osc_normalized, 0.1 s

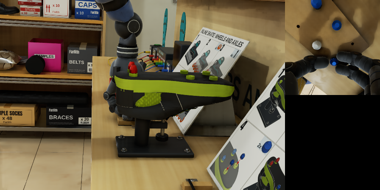R 576 49 17, 1 -1 -100, 68 -74 2, 14, tips 0 -19 159, 15 18 160, -15 17 160. Base. Camera 473 -968 359, 14 96 -26, 99 -13 7

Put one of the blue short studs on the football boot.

[-0.004, 0.000, -0.014, 0.000, 0.000, 0.000, 0.81, 0.000, 0.000, 0.000, 0.000, 0.000, 0.000, 0.000, 0.000, 0.000, 0.000, 0.000, 0.000]
